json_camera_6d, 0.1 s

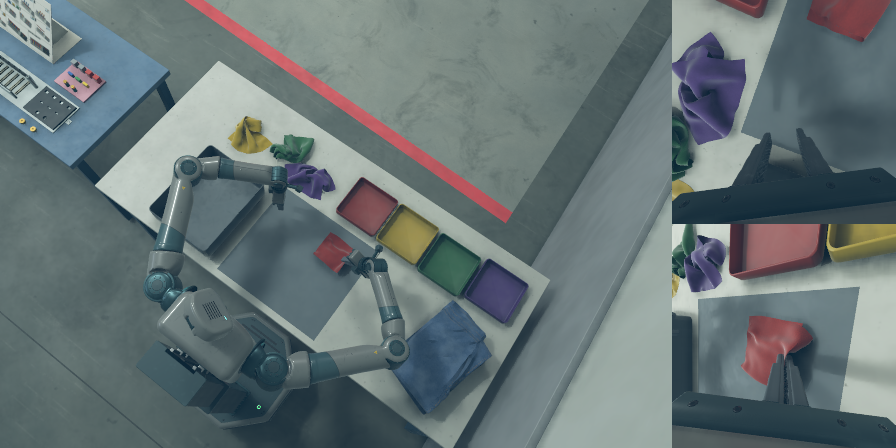R 40 157 2223, -45 -5 89, 62 70 35, 3. L -237 -95 2242, -5 34 94, -10 93 -34, 46. Base. Camera 2976, 5 -34 -94
{"right": {"position": [0.040, 0.157, 2.223], "rotation": [0.638, -0.713, 0.289, 0.621, 0.699, 0.354], "gripper": 0.003}, "left": {"position": [-0.237, -0.095, 2.242], "rotation": [0.994, 0.106, 0.013, -0.095, 0.935, -0.343], "gripper": 0.046}, "base": [0.000, 0.000, 0.000]}

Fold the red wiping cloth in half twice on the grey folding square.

{"right": {"position": [0.046, 0.164, 2.228], "rotation": [0.639, -0.712, 0.291, 0.603, 0.699, 0.385], "gripper": 0.004}, "left": {"position": [-0.237, -0.095, 2.242], "rotation": [0.994, 0.106, 0.013, -0.095, 0.934, -0.343], "gripper": 0.046}, "base": [0.000, 0.000, 0.000]}
